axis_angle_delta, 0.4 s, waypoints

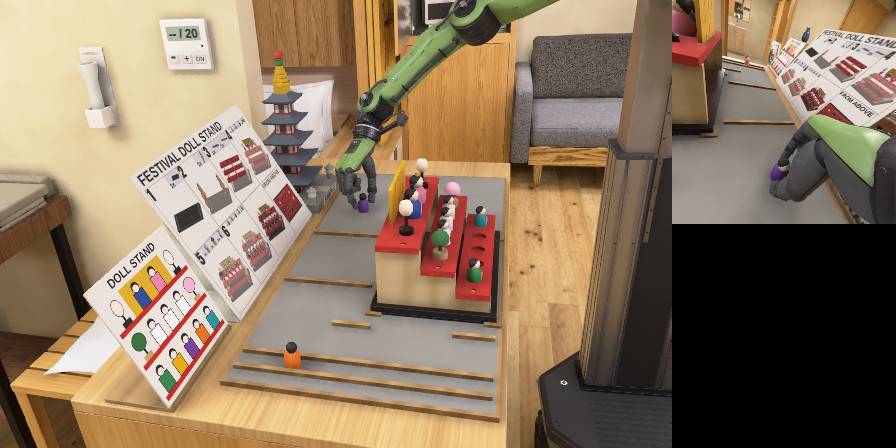R 133 -708 37, 19 17 -97, 78 -63 4, 20, tips 15 22 125, 16 71 125, 6 43 74, -10 40 66. Base. Camera 1343 -495 592, -87 -20 -45, -19 98 -7

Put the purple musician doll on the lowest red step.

position: 0.0 0.1 -0.4; rotation: -0.76 0.12 0.64 0.2; thumb: 0.0 0.0 0.0; index: 0.0 0.0 0.0; middle: 0.0 0.0 -0.1; ring: 0.0 0.0 0.0
base: 0.0 0.0 0.0
